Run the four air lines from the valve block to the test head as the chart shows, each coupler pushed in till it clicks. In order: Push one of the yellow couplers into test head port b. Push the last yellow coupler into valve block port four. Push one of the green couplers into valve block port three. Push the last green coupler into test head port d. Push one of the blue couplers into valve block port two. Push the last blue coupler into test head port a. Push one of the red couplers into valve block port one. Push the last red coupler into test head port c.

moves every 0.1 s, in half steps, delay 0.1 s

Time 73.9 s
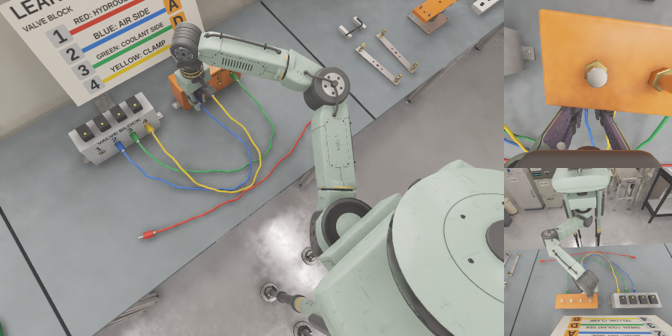C570 R474706377502600498573500569018e559660358

R500500500
hold
R500500500
hold
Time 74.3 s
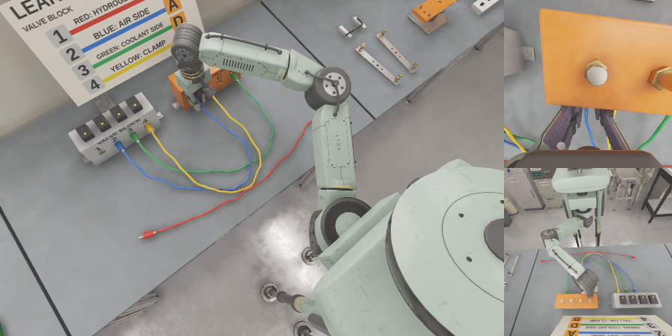C570 R474706377501600499573500568018e560659358

hold
R500500500502500500515
hold
hold
hold
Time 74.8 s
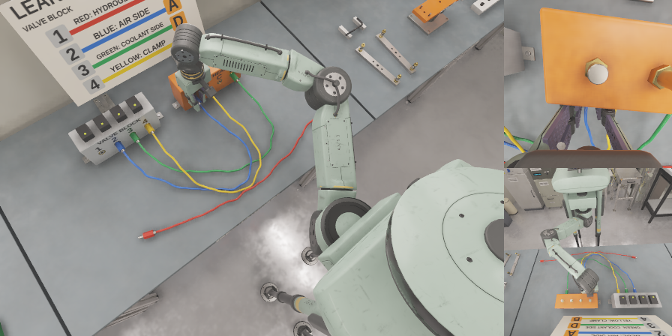C570 R474706377501600500573499568024e561659358

hold
hold
R502496498
R504490496
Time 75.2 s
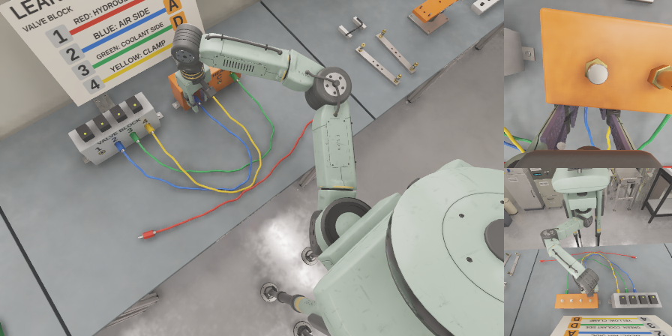C570 R474706377501600500573499568033e561659358

R508480486500496500500
R512474474500490500500
R511472456500484500505
R507474436498478500500e514482494
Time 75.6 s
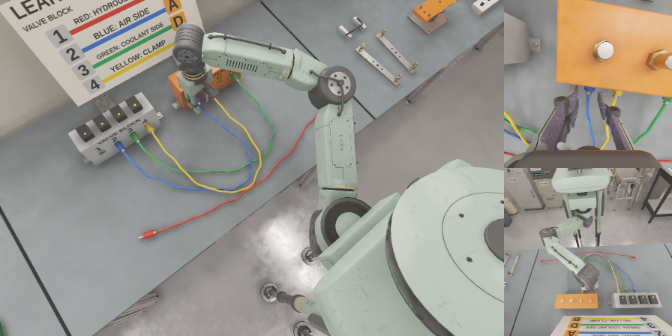C570 R476701371500600501568499573033e563657357

R497480416498472500500e504482494
R483488404500470500500e486490496
R471498396500468500500e470496498
R465504397498466500500e458496497
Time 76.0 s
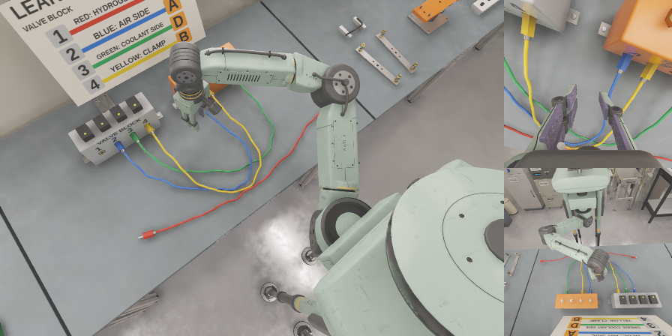C570 R474698354500600501553499585038e563655356

R462504395498466500500
R460502395500468500500
R458502393500468500500
R456506393498466500500e430496485
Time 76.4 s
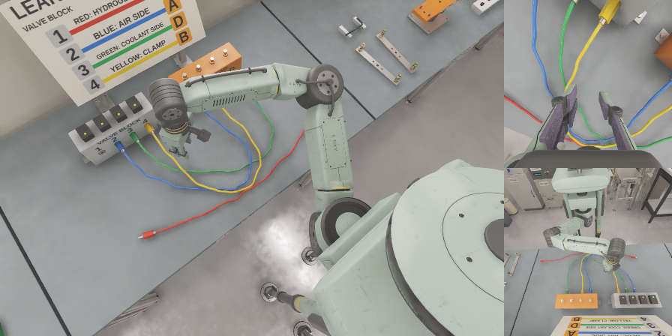C570 R464699328500600501527499596038e549654355

R457506397498468500500e430496481
R459502397498468500500e426496475
R463502399498468500500e428498473
R463502397500468502500e428498469
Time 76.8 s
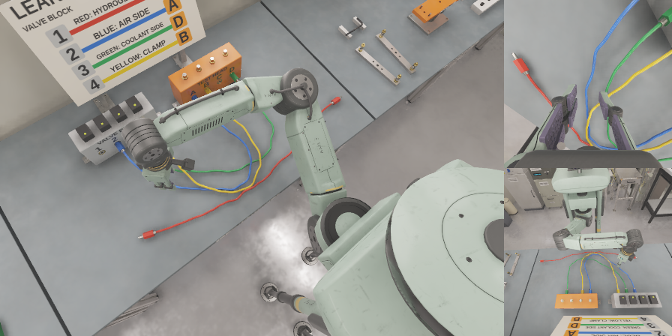C570 R455700306501600500503500600038e533653349

R462508395500466502500e423502463
R465518397500466500500e423508461
R469526410498470500500e433510463
R473528426498474500500
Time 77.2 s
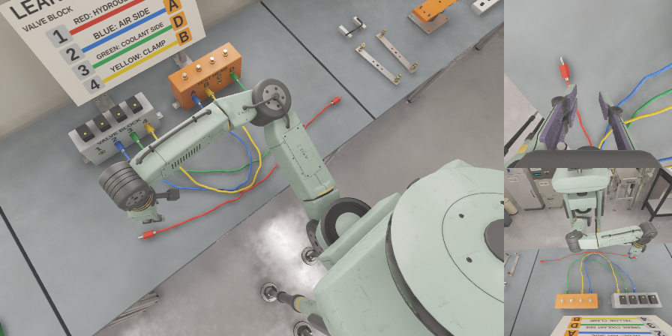C570 R448703284500600501479500598038e517654341

R479522450500482502500
R488514468500488502500
R494508484498492500500
hold
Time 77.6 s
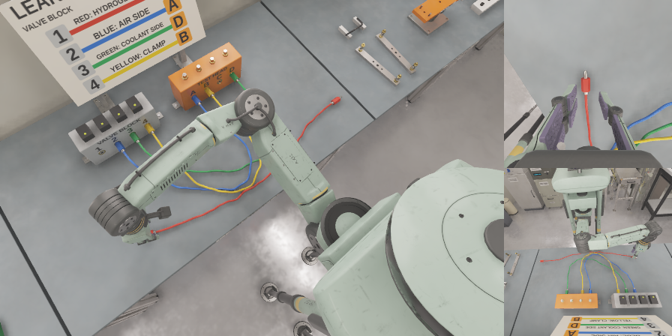C570 R445707276500600500468500595038e510656337

hold
hold
hold
R502510500
R504522500
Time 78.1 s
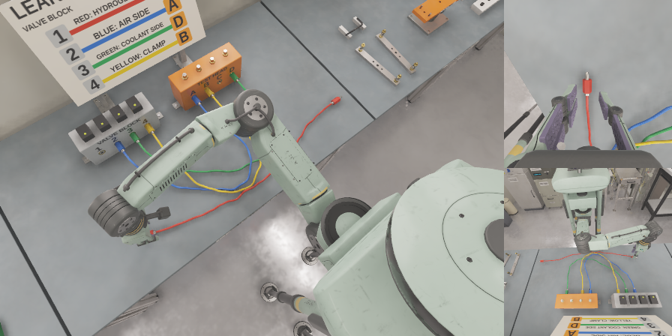C570 R445707276500600500468500595038e510656337

R506536500
R506542500
R504536500500498502500
R502522500
